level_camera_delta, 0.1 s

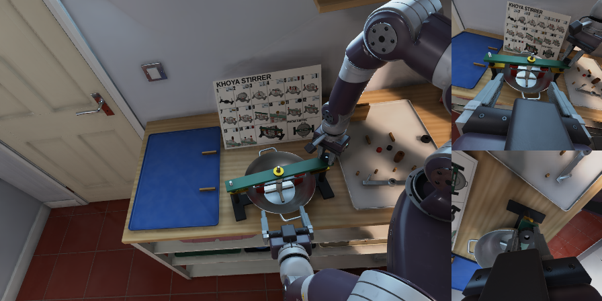R 202 767 489, 0 100 0, 71 0 -71, 29. L 34 709 278, -5 40 92, 100 0 5, 94. Base. Camera 937, -14 80 58, 98 18 0

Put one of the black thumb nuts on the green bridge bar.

R500503500500547500471 L500500501 B500500500
